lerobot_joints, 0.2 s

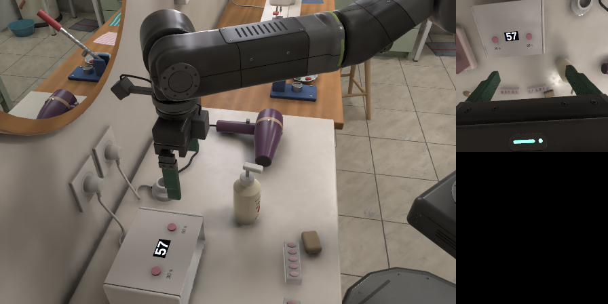R joints -69 51 42 0 87 24, 361 594 253, 0 0 -100, 71 -71 0, 110. Torso joints 456. Camera -81 803 703, 63 -43 -65, -57 -82 -1
{"j1.pos": -68.7, "j2.pos": 51.0, "j3.pos": 42.0, "j4.pos": 0.0, "j5.pos": 86.9, "j6.pos": 23.7, "grip.pos": 100, "t1.pos": 456.5}

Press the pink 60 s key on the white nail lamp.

{"done": true}
